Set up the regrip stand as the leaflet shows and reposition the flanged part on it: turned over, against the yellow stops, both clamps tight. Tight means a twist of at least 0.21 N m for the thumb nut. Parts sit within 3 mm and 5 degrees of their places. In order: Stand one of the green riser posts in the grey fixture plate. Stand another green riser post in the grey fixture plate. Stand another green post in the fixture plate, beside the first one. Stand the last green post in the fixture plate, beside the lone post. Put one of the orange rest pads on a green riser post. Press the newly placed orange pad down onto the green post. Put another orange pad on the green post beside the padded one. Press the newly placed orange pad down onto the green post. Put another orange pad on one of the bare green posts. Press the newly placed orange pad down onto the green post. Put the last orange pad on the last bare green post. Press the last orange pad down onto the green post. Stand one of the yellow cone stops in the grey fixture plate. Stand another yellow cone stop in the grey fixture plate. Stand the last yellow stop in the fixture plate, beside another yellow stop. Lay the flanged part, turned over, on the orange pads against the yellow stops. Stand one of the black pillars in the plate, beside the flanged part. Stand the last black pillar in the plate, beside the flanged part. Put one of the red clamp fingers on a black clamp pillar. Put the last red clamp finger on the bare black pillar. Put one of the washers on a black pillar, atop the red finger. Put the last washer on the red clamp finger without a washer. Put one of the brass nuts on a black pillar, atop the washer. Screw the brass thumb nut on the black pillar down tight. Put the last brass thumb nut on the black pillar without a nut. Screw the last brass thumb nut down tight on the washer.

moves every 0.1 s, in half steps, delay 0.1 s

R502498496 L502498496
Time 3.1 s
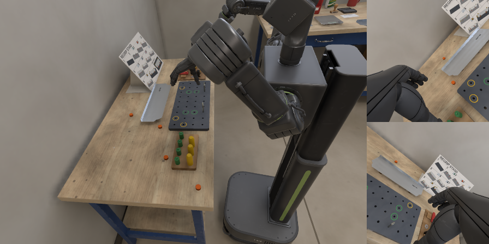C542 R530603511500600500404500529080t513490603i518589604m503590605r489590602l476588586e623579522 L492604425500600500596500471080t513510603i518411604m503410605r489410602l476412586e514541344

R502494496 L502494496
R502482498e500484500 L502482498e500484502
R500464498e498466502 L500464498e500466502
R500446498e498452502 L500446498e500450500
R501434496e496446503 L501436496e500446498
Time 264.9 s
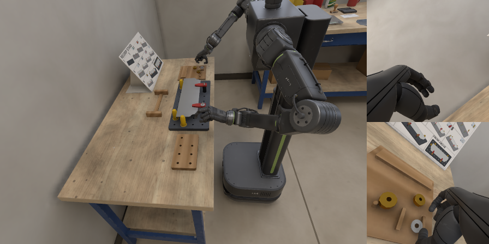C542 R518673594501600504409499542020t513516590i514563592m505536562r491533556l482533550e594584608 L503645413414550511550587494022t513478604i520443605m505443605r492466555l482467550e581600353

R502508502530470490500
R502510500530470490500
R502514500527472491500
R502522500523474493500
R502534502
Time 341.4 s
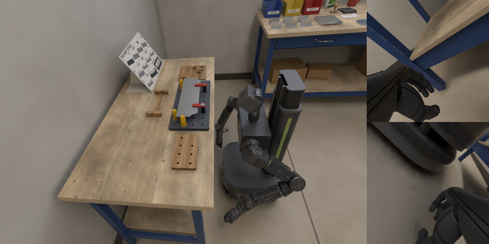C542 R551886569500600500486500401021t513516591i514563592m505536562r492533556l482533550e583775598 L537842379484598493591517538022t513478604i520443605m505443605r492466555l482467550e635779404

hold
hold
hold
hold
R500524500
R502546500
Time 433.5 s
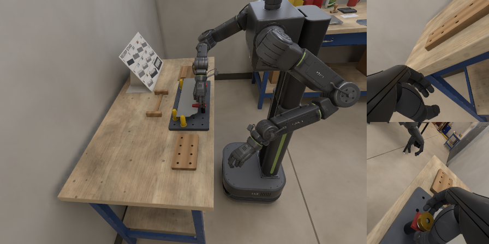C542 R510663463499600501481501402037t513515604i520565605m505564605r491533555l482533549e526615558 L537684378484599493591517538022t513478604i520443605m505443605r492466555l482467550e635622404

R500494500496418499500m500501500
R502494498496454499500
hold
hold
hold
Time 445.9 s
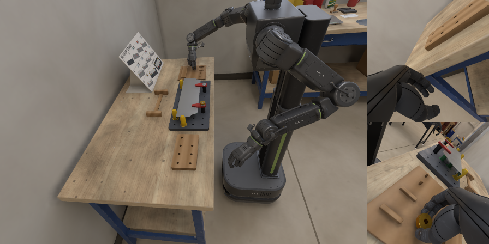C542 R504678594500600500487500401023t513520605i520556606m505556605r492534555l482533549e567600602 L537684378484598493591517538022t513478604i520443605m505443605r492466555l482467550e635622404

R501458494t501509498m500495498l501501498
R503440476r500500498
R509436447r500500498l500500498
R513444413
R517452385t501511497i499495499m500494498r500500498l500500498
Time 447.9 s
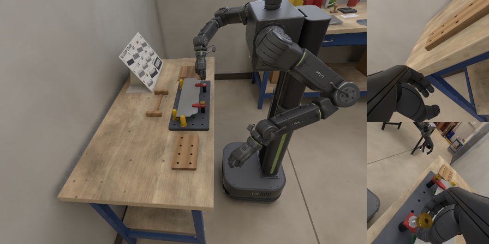C542 R515655514500600501487501401022t513521604i520556605m505556605r492535547l482535542e556598598 L537684378484599493591517538022t513478604i520443605m505443605r492466555l482467550e635622404

hold
hold
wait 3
R502500502
hold
hold
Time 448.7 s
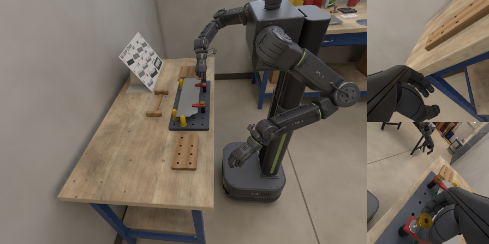C542 R516657512500600500487500401022t513521604i520556605m505556605r492535547l482535542e555600597 L537684378484599493591517538022t513478604i520443605m505443605r492466555l482467550e635622404

hold
hold
R502504498t500513497r499501500
R502508498
R502508498
hold
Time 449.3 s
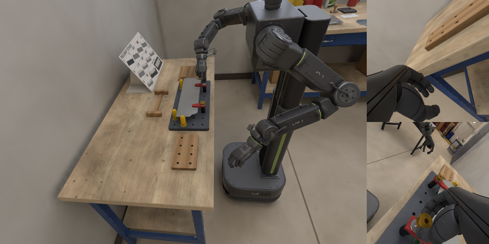C542 R516658512500600500487500401022t513521604i520556605m505556605r491536547l482535542e555600597 L537684378484599493591517538022t513478604i520443605m505443605r492466555l482467550e635622404

hold
hold
R502502500
hold
R502506500
R502506500
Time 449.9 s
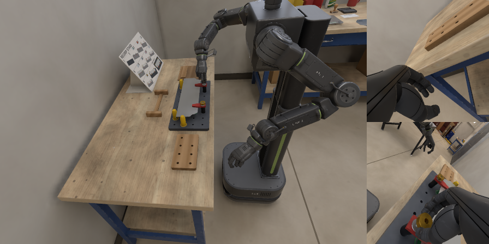C542 R516659512500600500487500401022t513521604i520556605m505556605r491536547l482535542e555600597 L537684378484599493591517538022t513478604i520443605m505443605r492466555l482467550e635622404

R502512498
R500516498
hold
hold
R502502500
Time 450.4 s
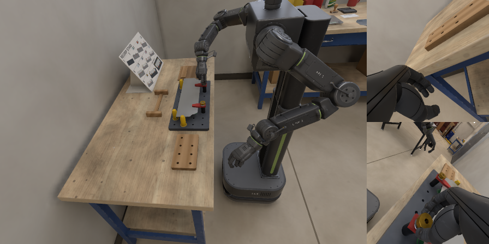C542 R516661512500600500487500401022t513521604i520555605m504556605r491536547l482535542e555601597 L537684378484599493591517538022t513478604i520443605m505443605r492466555l482467550e635622404

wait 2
Rt500506499i500497499m500497499
Rt501500500i500499500m500499500
Rt500499500i500501500m500501500
Rt500499500i500502500m500502500
Rt500498500i500503500m500502500
Rt500497500i500503500m500503500
Rt500492500i500509500m500508500r500498502l500499503
Ri500509500m500509500r500499503l500499502
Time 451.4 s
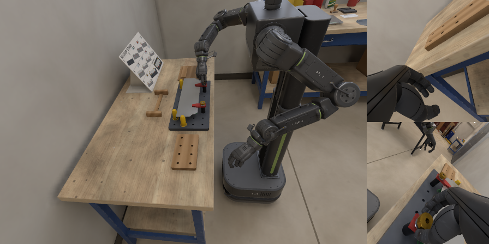C542 R516661512500600500487500401028t513518605i520559605m504559605r491536547l482535542e555602597 L537684378484599493591517538022t513478604i520443605m505443605r492466555l482467550e635622404

Rm501507500r500498506l501498504
Rm501503500l500499502
Rr500500503l501498503
Rr500500502l501499502
Rl501499502
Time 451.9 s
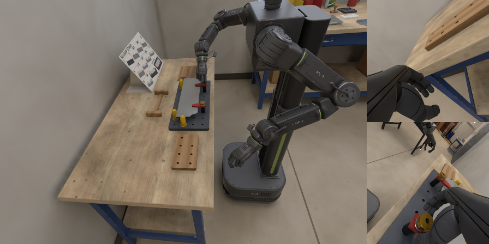C542 R516661512500600500487500401044t513511605i520567605m505568605r491534554l482532548e555602597 L537684378484599493591517538022t513478604i520443605m505443605r492466555l482467550e635622404

Rr500500502
Rl500500501
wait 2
R499498490l500501501
R498496482
R512496471
R524498467
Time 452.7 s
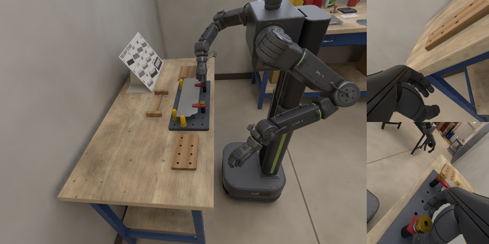C542 R516661511500600500487500401044t513511605i520567605m505568605r491534556l482533550e554602596 L537684378484599493591517538022t513478604i520443605m505443605r492466555l482467550e635622404

R526498457
R513498449
R486498450t501506500
R463498461t499507500
R449500487t497508500
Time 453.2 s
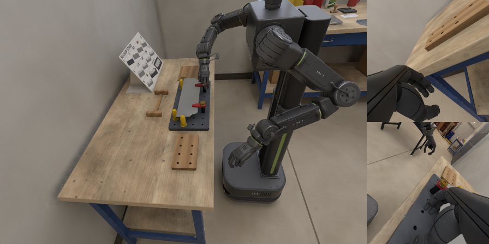C542 R518661502500600500487500401048t517507605i520567605m505568605r491534556l482533550e550605592 L538684378484598493591517538022t513478604i520443605m505443605r492466555l482467550e635622404

R448500513t493506499
R465502540t492502499
R487502553t493497500
R516502550t495494500
R538502537t498491501
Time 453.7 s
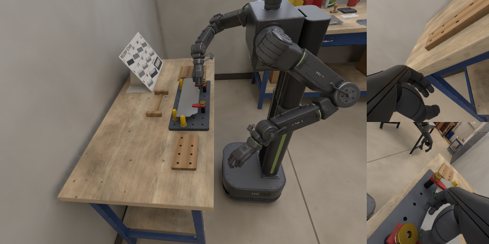C542 R511661506500600500487500401035t509519603i520567605m505568605r491534556l482533550e548604591 L537684378484599493591517538022t513478604i520443605m505443605r492466555l482467550e635622404

R551500513t501491501
R552500487t505492501e511498507
R537500464t508496501
R517498450t509501501
R486498450t508506500
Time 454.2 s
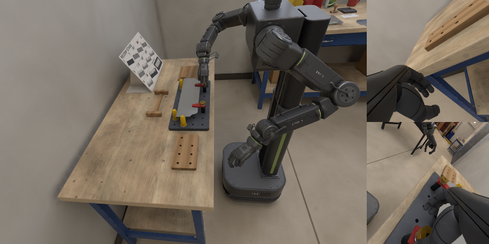C542 R519661507499600500487500401052t509502604i520567605m505568605r491534556l482533550e553603595 L537684378484598493591517538022t513478604i520443605m505443605r492466555l482467550e635622404

R465498461t504509500
R451500486t500511500
R448500513t496509500
R463502538t492505500
R483502552t492499500
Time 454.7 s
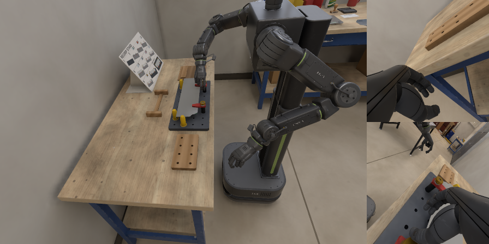C542 R512661502500600500487500401037t521518604i520567605m505568605r491534556l482533550e546605590 L538684377484599493591517538022t513478604i520443605m505443605r492466555l482467550e635622404

R513502552t491493501
R537504541t494488501
R552502517t498485502
R554502489t504487501
R539500465t508493501
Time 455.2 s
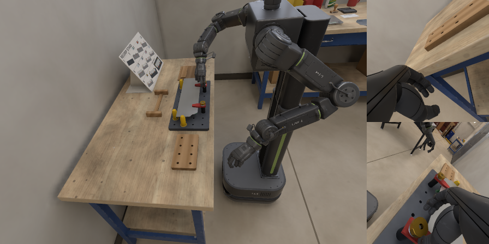C542 R515661509499600500487500401045t504510604i520567605m505568605r491534556l482533550e552603595 L537684378485599493591517538022t513478604i520443605m505443605r492466555l482467550e635622404

R517500448t509499501
R486498450t506503501
R465498461t503507500
R451500490t500510500
R448500513t495510500
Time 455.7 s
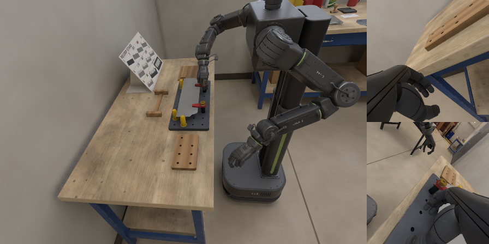C542 R517661502500600500487500401052t520502605i520567605m505568605r491534556l482533550e548606591 L538684378484598493591517538022t513478604i520443605m505443605r492466555l482467550e635622404

R461502539t493506500e505480511
R483502554t491499500
R513504554t489492501
R534504547t491486501
R540504537t496483502
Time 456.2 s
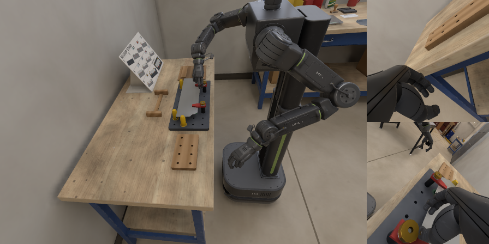C542 R511661506500600500487500401031t512524603i520567605m505568605r491534556l482533550e549603593 L537685377485599493591517538022t513478604i520443605m505443605r492466555l482467550e635622404

R528500530t502486501
R516498520t504493501
Rt504501500
Rt504504500
Rt503505500
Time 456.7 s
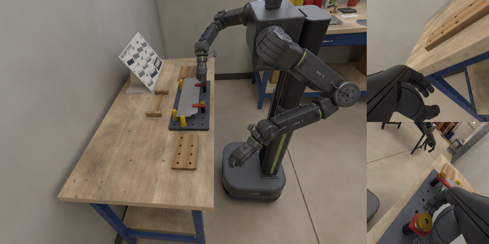C542 R516662513499600500487500401047t510507605i520567605m505568605r491534556l482533550e555602597 L537684378484598493591517538022t513478604i520443605m505443605r492466555l482467550e635622404

R500500500
hold
R501500494
R500500486
R507500477
R522498469
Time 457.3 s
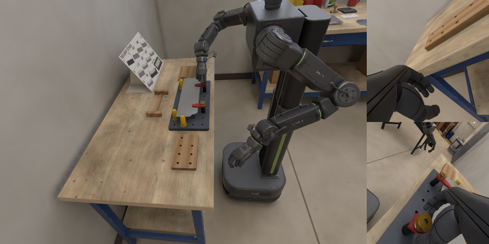C542 R516662512500600500487500401044t512511605i520567605m505568605r491534556l482533550e555602596 L537684378484598493591517538022t513478604i520443605m505443605r492466555l482467550e635622404

R527498461
R520498452
R499500449
R474500454t500506500
R455500474t498507500
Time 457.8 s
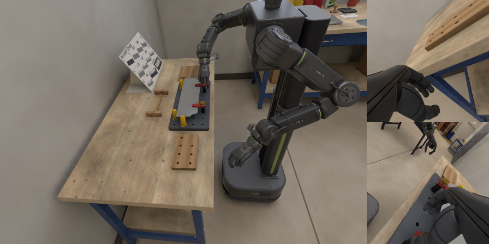C542 R519662504500600500487500401049t514506605i520567605m505568605r491534556l482533550e551605593 L537684378484598493591517538022t513478604i520443605m505443605r492466555l482467550e635622404

R445498501t495508500
R454500526t492504499
R473502549t492499499
R501502553t494495500
R528500546t497493500
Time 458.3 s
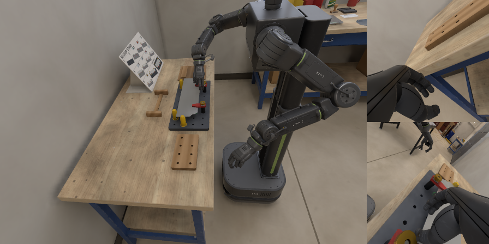C542 R511662503500600500487500401036t513519604i520567605m505568605r491534556l482533550e547605591 L537684377484599493591517538022t513478604i520443605m505443605r492466555l482467550e635622404

R545500524t500493501
R553500499t503494501
R544498473t505497501
R526498453t508500501e478510483
R501498448t508504500
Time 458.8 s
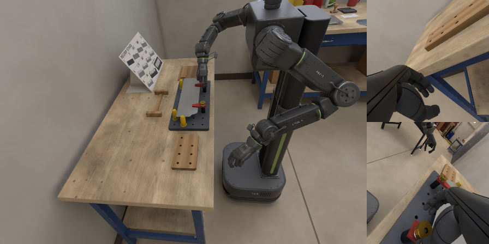C542 R518662508499600500487500401049t506506604i520567605m505568605r491534556l482533550e553604595 L537684378484599493591517538022t513478604i520443605m505443605r492466555l482467550e635622404

R474500454t506508500
R455500474t502510500
R446498499t497509500
R454500526t494506500
R472500547t493501500
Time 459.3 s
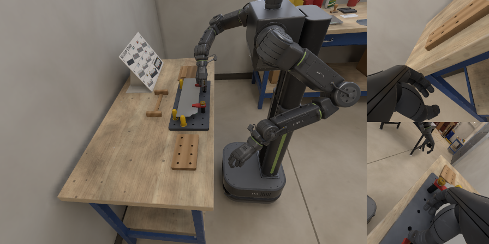C542 R514662501500600500487500401041t521514604i520567605m505568605r491534556l482533550e547606590 L538684378484598493591517538022t513478604i520443605m505443605r492466555l482467550e635622404

R499502554t491496500
R526502548t492490501
R539502539t496486501
R532502532t501484501
R523502525t506484502
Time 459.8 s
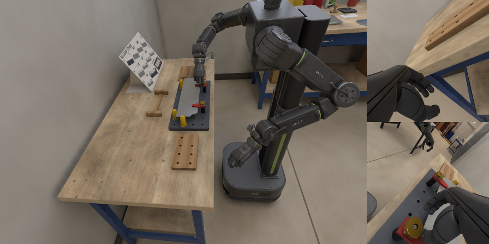C542 R513662509499600500487500401034t504521603i520567605m505568605r491534556l482533550e552603594 L537684378485599493591517538022t513478604i520443605m505443605r492466555l482467550e635622404

R510500515t506493501
Rt504501501
Rt503504500
Rt501504500
Rt500503500
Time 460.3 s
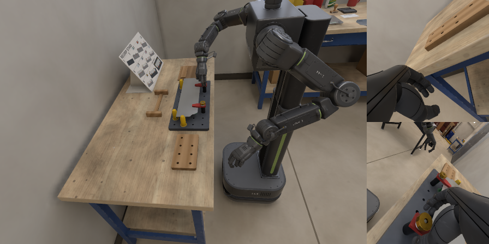C542 R516662513500600500487500401046t512508605i520567605m505568605r491534556l482533550e555602597 L537684378484599493591517538022t513478604i520443605m505443605r492466555l482467550e635622404

R502498500500494500500t500503500i500497500m500497500
R502500500500468500500i500499500m500499500
R502500500500438500500t500507499i500496499m500496499r500500499l500500499
R500502498500416500500t500501500i500499500m500499500r500499500l501500500
R500500498500406500500t500505500i500497500m500497500r500500499
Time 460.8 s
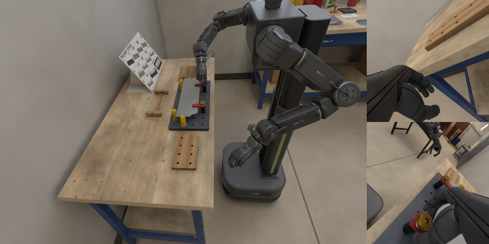C542 R516662513500600500496500400041t513512605i520566605m505566605r491534556l482533550e553602595 L537684378484598493591517538022t513478604i520443605m505443605r492466555l482467550e635622404

R500498498500402500500t500499500i500501500m500501500r500500501l500500501
R500496498498406500500i500500501m500499500e434496453
R500498498498432498500i500501500m500501500
R500498500500462498500
Rr500500499
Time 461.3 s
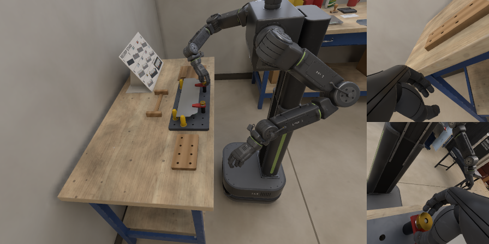C542 R516662512500600499561500421037t513514604i520564606m505564605r491534556l482533550e542603587 L537684378484599493591517538022t513478604i520443605m505443605r492466555l482467550e635622404

hold
hold
hold
Rt500505500i500495500m500495500
hold
Ri500495500m500495500
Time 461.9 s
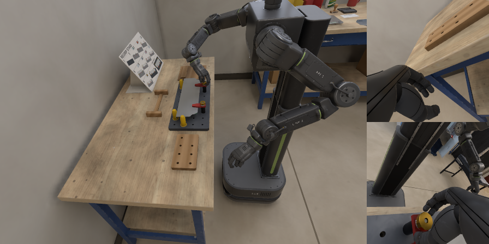C542 R516662513500600500566500425036t513515604i520563605m505564605r491534555l482533550e540603586 L537684378484599493591517538022t513478604i520443605m505443605r492466555l482467550e635622404

Rt500504500i500495500m500495500
Ri500495500m500495500
Rt500503500i500495500m500495500
Rt500504499i499498499m500498499
Rt501515496i499493498m500493497r500500498l501500498
Rt502525491i498488496m499488495
Rt503528489i498486495m499486494r500500497l501500498
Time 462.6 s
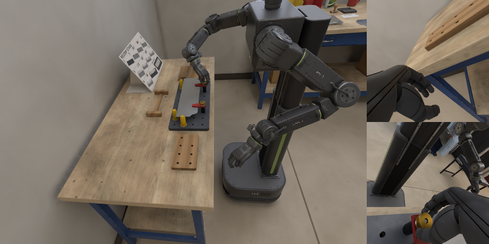C542 R516662513500600500566500425022t513522604i520557605m506557605r491534554l482533549e540603586 L537684378484599493591517538022t513478604i520443605m505443605r492466555l482467550e635622404

R502498498500510500500i498485495m499485494l501500498
R502498498500528500500r500500498
R500498498500546500500r500500498l500500498
R500498500500556502500t503527489r500500498l500500498e534490531
R500498500500560502500
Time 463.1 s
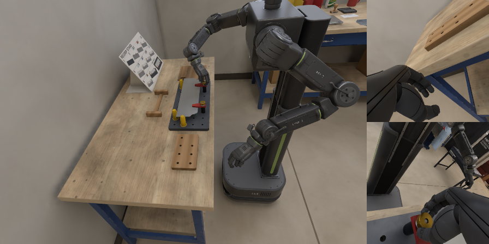C542 R516662513500600500553500415021t511522604i521555605m505557605r492534551l482533546e542603588 L537684378484599493591517538022t513478604i520443605m505443605r492466555l482467550e635622404

R500498498500562500500r500500498l500500498
R500498498500562500500t507527490r500501498
R500498498498562500500
R498498498500562502500
R498498498500562500500t510527489r500501499l500501499
